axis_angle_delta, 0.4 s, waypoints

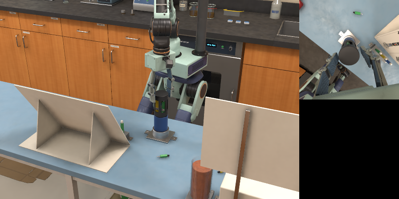R 493 284 1000, 0 0 -100, 95 -32 0, 71. Camera 1574 1042 1691, -70 -53 -48, -60 80 -1

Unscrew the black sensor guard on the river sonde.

position: 0.0 0.0 0.0; rotation: 0.00 0.00 -1.00 31.8
